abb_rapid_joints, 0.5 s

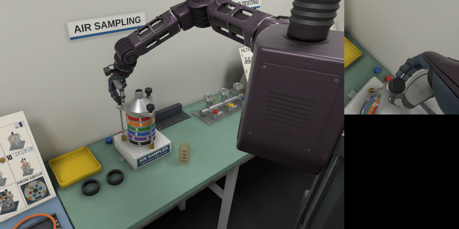R joints 102 30 -125 84 74 -56 84, 592 -157 1029, -17 6 -98, 92 -36 -18, 31, tips 13 17 104, 20 60 104, 5 60 105, -8 35 47, -18 35 43. Torso joints 785. Base. Camera 47 478 1487, 39 -75 -54, -88 -47 1
MoveAbsJ [101.6,29.8,-125.3,83.8,74.4,-56.3,84.0], vmax, fine, tool0;
g_MoveTo 30.9;
Set_thumb [12.7,16.6,104.5];
Set_index [20.2,59.7,104.4];
Set_middle [4.6,60.4,104.6];
Set_ring [-8.5,34.6,47.3];
Set_little [-18.3,34.9,43.2];
Set_torso [785.3];
Set_base [0.0,0.0,0.0];

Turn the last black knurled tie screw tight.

MoveAbsJ [93.4,37.0,-111.9,74.8,101.0,-45.2,-6.9], vmax, fine, tool0;
g_MoveTo 32.0;
Set_thumb [12.7,16.8,104.5];
Set_index [20.2,61.7,105.4];
Set_middle [5.6,61.7,104.8];
Set_ring [-8.4,33.5,54.2];
Set_little [-17.5,33.1,47.9];
